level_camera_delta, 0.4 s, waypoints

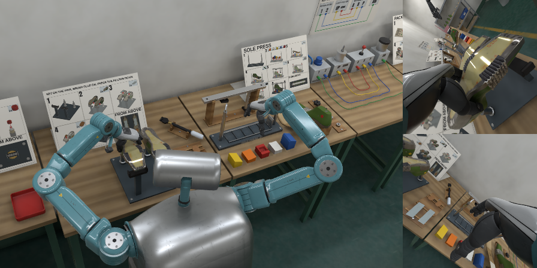R 318 1123 1214, 0 100 0, -45 0 89, 96, tips 15 -12 123, 21 106 124, 4 106 125. L -181 1253 1158, -12 97 19, -90 -2 -44, 51, tips 16 -14 124, 21 -79 125, 4 -80 125. Base. Camera 1433, 7 70 71, 100 -9 0

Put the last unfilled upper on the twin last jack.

R500500500 L500508500500500500485t501470493i499520496m500510498 B500500500
